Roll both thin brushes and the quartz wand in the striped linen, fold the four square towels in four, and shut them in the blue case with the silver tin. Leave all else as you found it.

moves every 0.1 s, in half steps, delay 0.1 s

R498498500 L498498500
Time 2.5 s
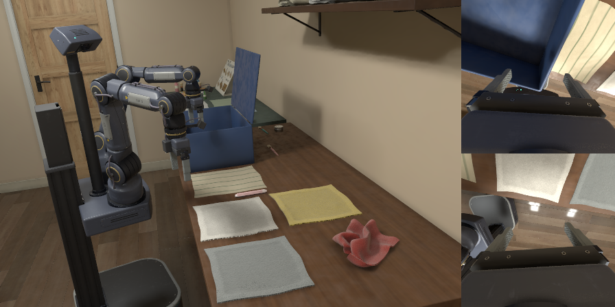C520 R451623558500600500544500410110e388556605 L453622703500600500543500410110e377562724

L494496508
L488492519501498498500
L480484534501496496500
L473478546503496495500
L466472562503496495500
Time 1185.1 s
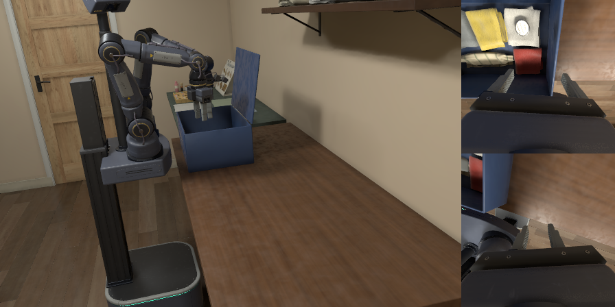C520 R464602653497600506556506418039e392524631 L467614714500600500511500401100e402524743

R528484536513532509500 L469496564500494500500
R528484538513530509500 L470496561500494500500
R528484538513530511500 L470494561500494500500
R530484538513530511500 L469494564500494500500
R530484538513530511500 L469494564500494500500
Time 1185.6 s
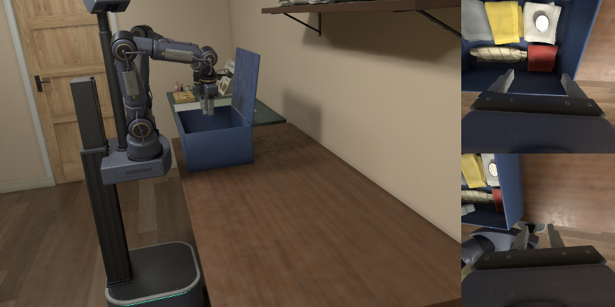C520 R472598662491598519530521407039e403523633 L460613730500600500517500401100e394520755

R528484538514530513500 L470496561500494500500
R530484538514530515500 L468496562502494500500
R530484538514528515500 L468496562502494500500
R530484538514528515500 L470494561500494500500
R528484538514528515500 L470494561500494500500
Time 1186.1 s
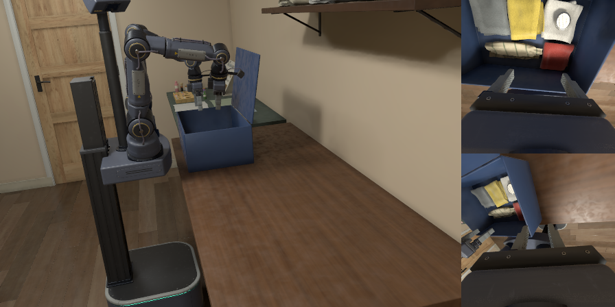C520 R481594672486593534500534406039e414524636 L453612747501600500522500402100e385519768

R530484538514528515500 L468496562500494502500
R530484536513526517500 L468496562500494502500
R531484533513526519500 L469496564500492500500
R531484533515524519500 L470496561502492500500
R529482534516524521500 L467496558502494500500
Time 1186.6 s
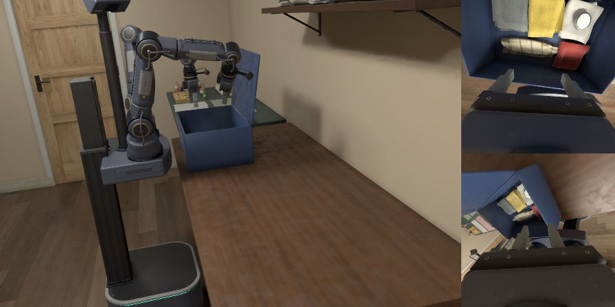C520 R490590682482586548471543414039e425526638 L445611763500600499528499404100e376521781

R531482533514524521500 L463498557500492500500
R531482531514524521500 L460500555500490500500
R530482528514522521500 L456502553500490502500e454530555
R529482526516522523500 L455502551502490501500
R529482526517520525500 L455502551500490500500
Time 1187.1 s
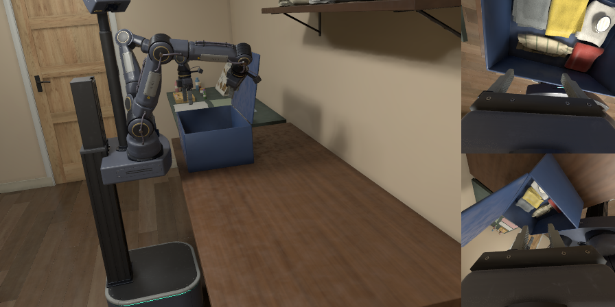C520 R499586690478575563446545429039e435529641 L436611778500600500535499406100e364527795

R531480525515520525500 L454502553500488500500
R531480523515520525500 L454502553500488500500
R530480521517518525500 L453502551502490501500
R531480517517518527500 L455502551502490501500e448540523
R533480514515518527500 L455502551500490500500e447540520
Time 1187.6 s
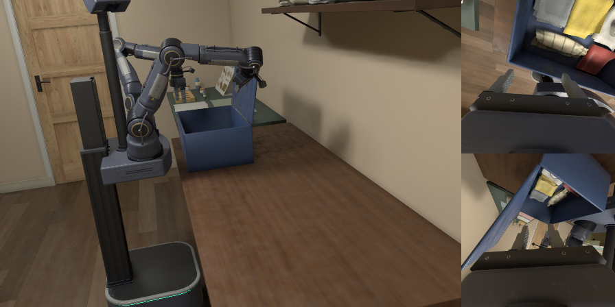C520 R507581696476559577425538446039e444534643 L425612792500600500544499410100e349537807

R530480513515516527500 L455504551500488500500e448538513
R530478511517514527500 L453502551500488502500
R531480507518514529500 L453502551500490502500
R530480505518512529500 L455502551502490500500
R530480503518512529500 L456502553502490500500e455532495
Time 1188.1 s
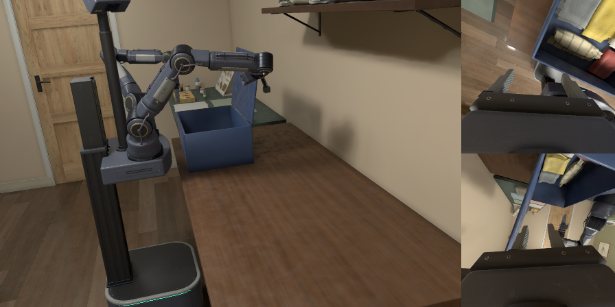C520 R516576699474541587410524463039e453541643 L414612806500600499553499415100e335547809

R529480501518512529500 L455502551500488500500e461530493
R530480496516510529500 L455502551500488500500e465524490
R531480492518508529500 L453502551502490501500e468522488
R530482488518508529500 L455502551502490501500e472520488
R530484486518508529500 L455504549500488502500
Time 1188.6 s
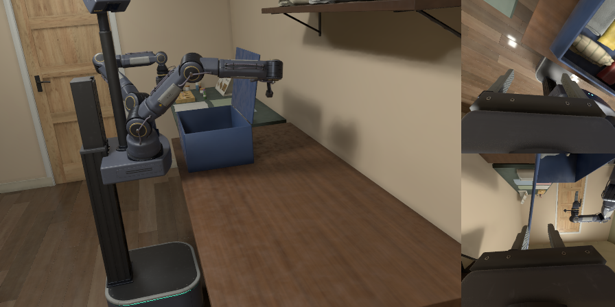C520 R525571699475521595404504473039e461550642 L402613820501600500561500421100e325555807

R526484487517506525500 L462502545500490500500
R520486489514504521500 L468502535500492500500
R516490490510504516500 L474500527
R509492494507504511500 L482500519502496500500
R503496497505502505500 L490500509
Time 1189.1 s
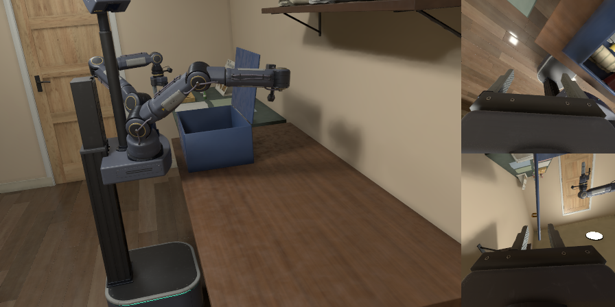C520 R531567696477503597403487478039e467558640 L393614831500600499567499426100e319559804

R500496498502500501500
hold
R498498499
hold
hold
L500498498
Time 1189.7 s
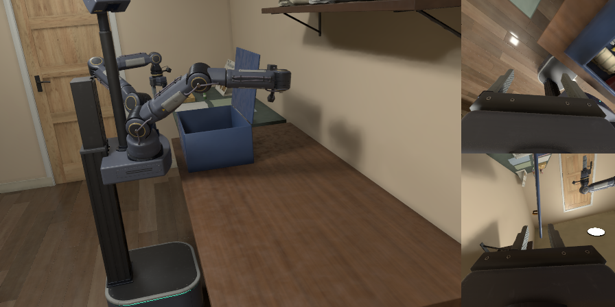C520 R532567696478500597404485478039e467559640 L392614832500600500568500427100e319559804

R497498497 L499498496
hold
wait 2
R495498505
R493496512500502500503
R491494521
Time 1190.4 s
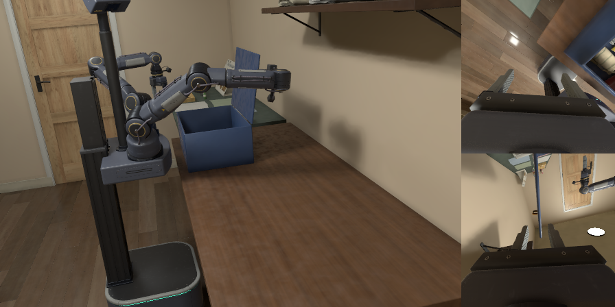C520 R532567696478500597404485478039e467558640 L392614831500600500568500427100e319559804

R490494527500502502495
R486492534
R485492539500502502488
R484492543
R485494545500502500486
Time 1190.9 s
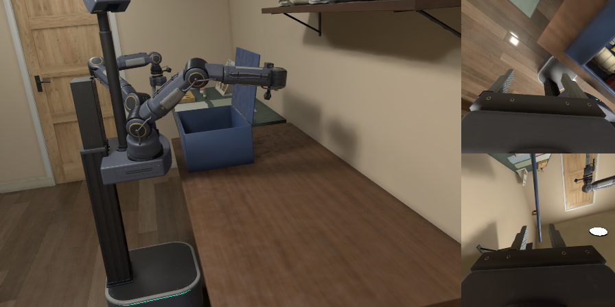C520 R529566704479500598404483480040e464554642 L392614831500600500568500427100e319559804

R487496545
R489498544500500500497
R491500537
R491500531
R491498523
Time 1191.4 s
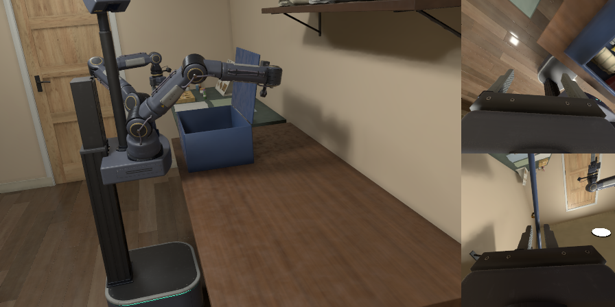C520 R527565716480499598404483480023e463550645 L392614832500600500568500427100e319559804

R492496517
hold
R498498500500500500503
hold
hold
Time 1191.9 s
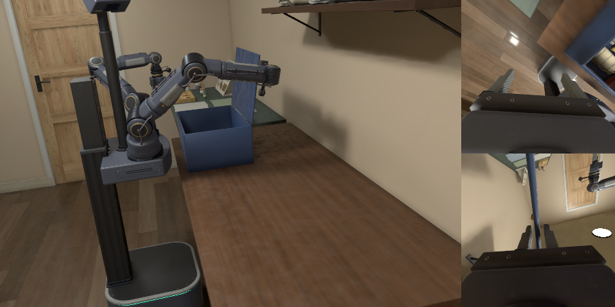C520 R526565720480500598403483480023e462550647 L392614832500600500568500427100e319559804

R498500499500500500495
hold
hold
R498498499500500500505
hold
